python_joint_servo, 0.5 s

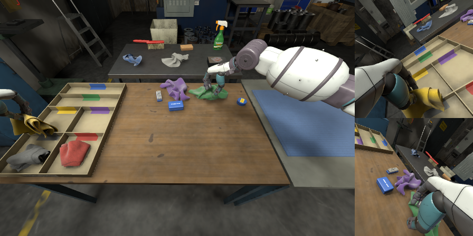R joints 96 53 -73 102 70 -57 15, 777 -184 957, 0 1 -100, 82 57 1, 38, tips 21 29 153, 30 87 155, 5 87 154. L joints 90 98 -77 101 88 -41 4, 592 681 960, -1 0 -100, -100 0 1, 5, tips 14 -46 152, 29 -70 154, 5 -74 155. Torso joints 453. Base. Head 0 50. Camera 206 0 1405, 64 0 -77, 0 -100 0
right.servo_j([1.675, 0.920, -1.273, 1.787, 1.219, -0.997, 0.266])
right.gripper.move(0.038)
right.move_thumb(0.021, 0.029, 0.153)
right.move_index(0.030, 0.087, 0.155)
right.move_middle(0.005, 0.087, 0.154)
left.servo_j([1.579, 1.706, -1.339, 1.758, 1.539, -0.720, 0.078])
left.gripper.move(0.005)
left.move_thumb(0.014, -0.046, 0.152)
left.move_index(0.029, -0.070, 0.154)
left.move_middle(0.005, -0.074, 0.155)
torso.move(0.453)
base.move(0.000, 0.000, 0.000)
head.move(0.001, 0.879)

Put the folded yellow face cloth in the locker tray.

left.servo_j([1.557, 1.665, -1.351, 1.712, 1.529, -0.687, 0.075])
left.gripper.move(0.000)
left.move_thumb(0.024, -0.072, 0.142)
left.move_index(0.029, -0.054, 0.147)
left.move_middle(0.006, -0.062, 0.150)
head.move(-0.001, 0.878)
